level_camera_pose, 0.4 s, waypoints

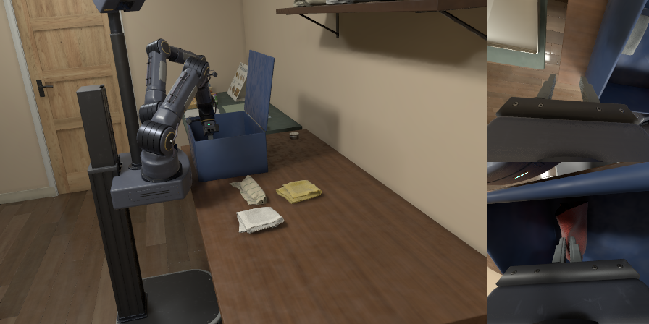R -192 599 1904, 9 91 -41, -19 42 89, 7. L -264 469 2372, 0 100 0, 28 0 -96, 48. Base. Camera 711, -3 33 94, 100 8 0
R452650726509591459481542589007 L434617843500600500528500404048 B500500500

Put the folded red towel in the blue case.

R450657733512585449482552584005
